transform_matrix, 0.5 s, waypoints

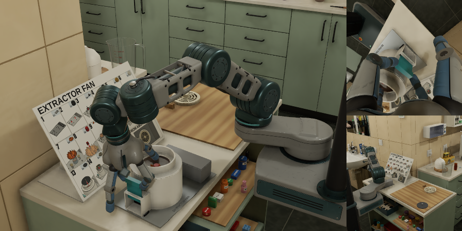R 406 414 110, -2 -26 -97, 100 -8 0, 45, tips 0 -32 156, 97 0 156, 0 32 157, -98 0 155. Base. Camera -161 1140 797, 46 -75 -47, -86 -51 -1
matrix: 0.075 0.997 -0.019 0.406 0.964 -0.077 -0.256 0.414 -0.256 0.001 -0.967 0.110; gripper: 0.045; thumb: 0.000 -0.032 0.156; index: 0.097 0.000 0.156; middle: 0.000 0.032 0.157; ring: -0.098 0.000 0.155
base: 0.000 0.000 0.000

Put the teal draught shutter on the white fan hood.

matrix: 0.074 0.997 -0.019 0.406 0.964 -0.077 -0.254 0.414 -0.255 0.001 -0.967 0.101; gripper: 0.031; thumb: 0.000 -0.025 0.154; middle: 0.000 0.022 0.153; ring: -0.097 0.000 0.156
